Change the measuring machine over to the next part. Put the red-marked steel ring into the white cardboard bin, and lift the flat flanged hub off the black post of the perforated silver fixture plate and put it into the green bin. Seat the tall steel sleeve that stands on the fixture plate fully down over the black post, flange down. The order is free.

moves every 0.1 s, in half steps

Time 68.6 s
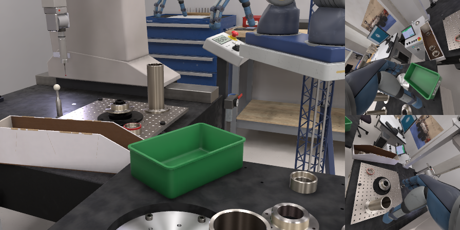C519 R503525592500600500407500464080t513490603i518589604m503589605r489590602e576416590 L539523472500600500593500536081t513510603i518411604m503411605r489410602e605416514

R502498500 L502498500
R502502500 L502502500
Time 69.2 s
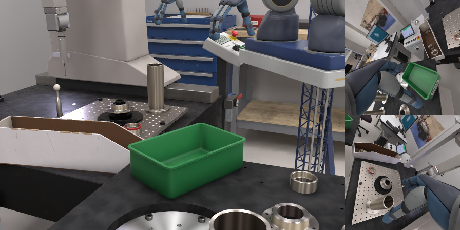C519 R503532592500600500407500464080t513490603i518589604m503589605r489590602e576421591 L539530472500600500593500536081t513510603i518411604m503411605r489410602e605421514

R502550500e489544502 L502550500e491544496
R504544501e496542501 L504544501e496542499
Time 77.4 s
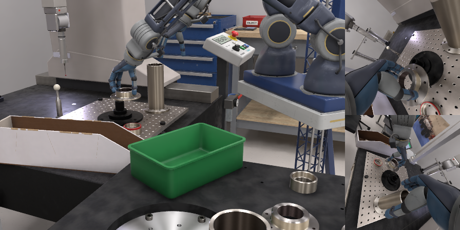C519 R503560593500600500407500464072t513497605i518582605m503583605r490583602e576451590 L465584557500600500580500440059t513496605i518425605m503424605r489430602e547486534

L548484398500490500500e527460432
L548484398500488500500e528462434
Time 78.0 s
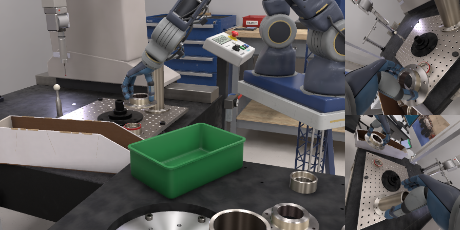C519 R502562590500600500406500465073t513496605i518583605m503583605r490583602e575451590 L481579521499600500588501452059t513496605i518425605m503424605r489430602e558475512

R472530451500506502500 L548484400500488500500e532480456
R460540436500508502500 L548484398500490500500t500460490r501505499
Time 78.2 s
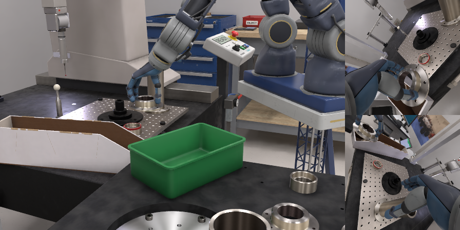C519 R498566584500600500406500467073t513496605i518583605m503583605r490583602e570452589 L486578509499600500590501456059t513496605i518425605m503424605r489430602e561472507

R456544429500508500500 L546484397500490498500
R455546425500508500500 L546484399500488498500
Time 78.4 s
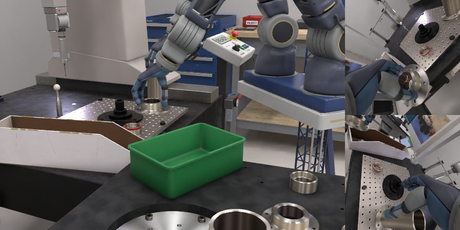C519 R494570578500600500405500469073t513496605i518583605m503583605r490583602e563455586 L490577501500600500591501458059t512496605i518425605m503424605r489430602e565471503

R455548425500510500500 L548486400500488500500
R455548425500510502500e442544400 L548484400500490500500
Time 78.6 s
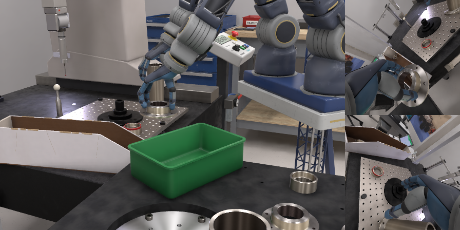C519 R489575569501600500404501472073t513496605i518583605m503583605r490583602e555459578 L495576490499600500593501462059t512496605i518425605m503424605r489430602e568469499

R453546425500510502500e453550384 L548484398500490500500
R453546423500510502500e463556384 L546484399500490500500
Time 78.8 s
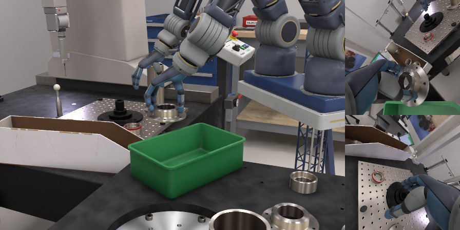C519 R484581561500600500403500476073t513496605i518583605m503583605r490583602e550464565 L500575478499600501594501466059t512496605i518425605m503424605r489430602e571469495

R455546425500510502500e470562389 L546484399498488500500
R454546427500510500500e479568397 L545488401498488500500
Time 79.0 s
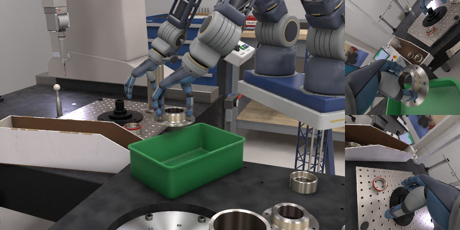C519 R479586553500600500402500480073t513496605i518583605m503583605r490583602e546471554 L505574467500600500595500470059t512496605i518425605m503424605r489430602e574469491

R458546430500508500500e485570407 L545496405500490500500
R464546439500506502500e488564424 L537508420500492500500
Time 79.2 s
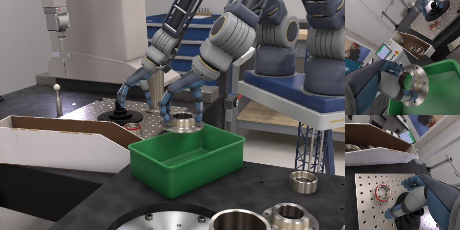C519 R473593543501600500401500483073t513496605i518583605m503583605r490583602e545478543 L511574454500600500597500475059t512496605i518425605m503424605r489430602e575470487

R479540465500504502500e489552445 L522522456500494500500t503460491
R493530486e494538462 L509526486
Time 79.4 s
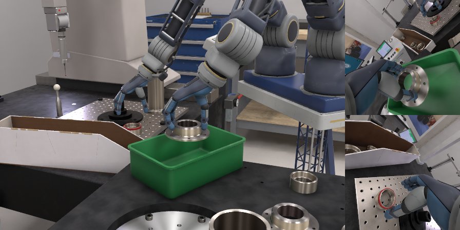C519 R471597540500600500401500485073t513496605i518583605m503583605r490583602e543484537 L512577451500600500597500476059t512496605i518425605m503424605r489430602e575472484

R498514498 L502516500
hold
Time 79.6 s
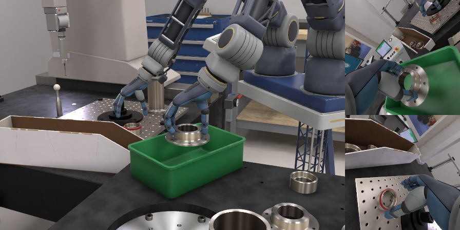C519 R470598539500600500401500484073t513496605i518583605m503583605r490583602e543487535 L513579450500600500597500477059t512496605i518425605m503424605r489430602e574473482

L502496502
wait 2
R502498500
hold
R502496502
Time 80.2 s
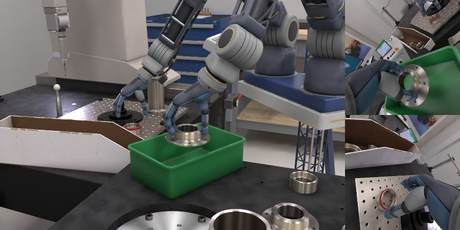C519 R470598539500600500401500484073t513496605i518583605m503583605r490583602e543487535 L513579450500600500597500477059t512496605i518425605m503424605r489430602e574473482

R502496502 L501494504
hold
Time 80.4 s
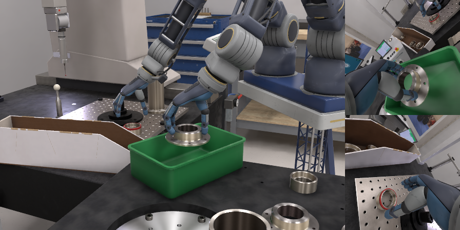C519 R470598540500600500401500484073t513496605i518583605m503583605r490583602e543486535 L513579451500600500597500477059t512496605i518425605m503424605r489430602e574473483

hold
hold
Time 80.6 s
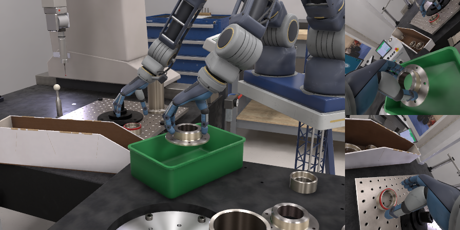C519 R470598540500600500401500484073t513496605i518583605m503583605r490583602e543486535 L513579451500600500597500477059t512496605i518425605m503424605r489430602e574473483

R502512500500502500500 L502514500
R502528500 L502536500t504460491
